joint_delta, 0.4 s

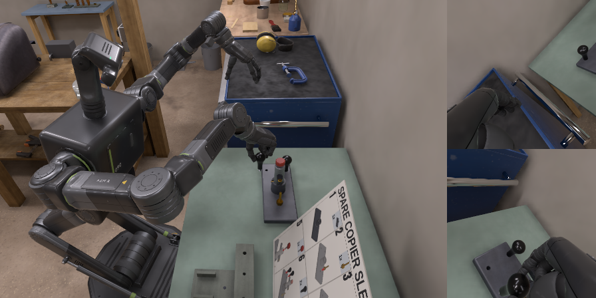R joints 112 7 -88 84 -102 66 -137, 532 129 946, 0 -1 -100, 77 64 -1, 16, tips 15 25 124, 15 68 125, 7 45 62, -10 43 56, -22 42 50. L joints 27 92 25 114 94 -93 25, 393 430 1058, 0 0 -100, -100 0 0, 96, tips 15 12 123, 21 -106 124, 4 -106 125, -13 -107 122, -28 -104 102. Torso joints 175. Base. Camera 681 -625 1617, -26 72 -64, 95 30 -6

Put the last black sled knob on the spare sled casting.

R464410489384493457438485t501517496i503483495m500500500r500499501l500500500 L500501500501501501502500 B500500500
